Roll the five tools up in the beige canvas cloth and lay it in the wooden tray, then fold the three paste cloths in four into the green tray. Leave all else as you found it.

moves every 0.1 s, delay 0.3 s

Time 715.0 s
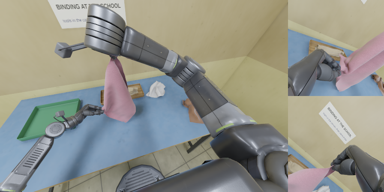C546 R466546348502588548465456583000t514543625i523549625m504550625r488547622l472550610e540553327 L435624333591534524526498404000t515463626i522450625m504453625r487453622l472451609e386612221

hold
L500501499
L498504498
L497507498
L497507497
L498506497
L498506498
L499504499
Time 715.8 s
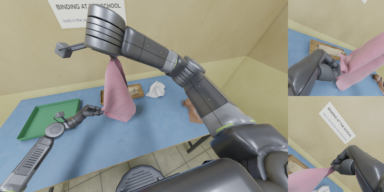C546 R466546348502588548465456583000t514543625i523549625m504550625r488547622l472550610e540553327 L434627333591534524526498403000t515463626i522450626m504453625r487453622l472451609e387612220

hold
hold
hold
hold
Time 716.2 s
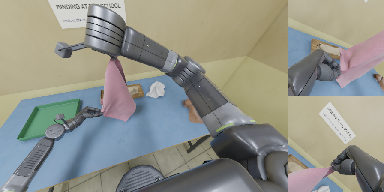C546 R466546348502588548465456583000t514543625i523549625m504550625r488547622l472550610e540553327 L433629332591534524526498403000t515463626i522450626m504453625r487453622l472451609e388613220

hold
hold
hold
hold
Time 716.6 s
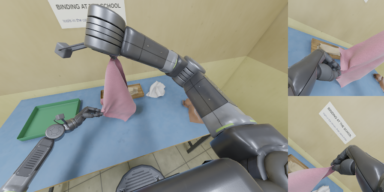C546 R466546348502588548465456583000t514543625i523549625m504550625r488547622l472550610e540553327 L433629332591534524526498404000t515463626i522450626m504453625r487453622l472451609e388613220

hold
hold
hold
hold
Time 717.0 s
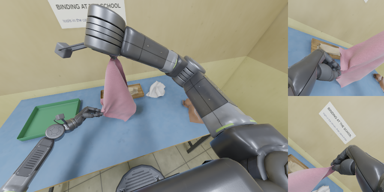C546 R466546348502588548465456583000t514543625i523549625m504550625r488547622l472550610e540553327 L433629332591534524526498404000t515463626i522450626m504453625r487453622l472451609e388613220

hold
hold
hold
hold
hold
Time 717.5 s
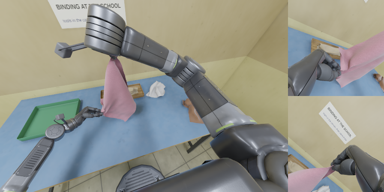C546 R466546348502588548465456583000t514543625i523549625m504550625r488547622l472550610e540553327 L433629332591534524526498404000t515463626i522450626m504453625r487453622l472451609e388613220

hold
hold
hold
hold
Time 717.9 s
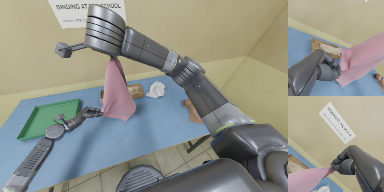C546 R466546348502588548465456583000t514543625i523549625m504550625r488547622l472550610e540553327 L433629332591534524526498404000t515463626i522450626m504453625r487453622l472451609e388613220

hold
L503501500501500499500
L505504501501500498500
L510504503501500497500
L514500505501500497500
L518498507501500497500
L517497507501500497500
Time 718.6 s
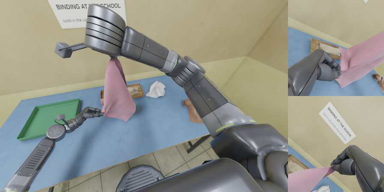C546 R466546348502588548465456583000t514543625i523549625m504550625r488547622l472550610e540553327 L434630332591533524526498403000t515463626i522450626m504453625r487453622l472451609e389614220

L512497504
L505498501500500499500
hold
hold
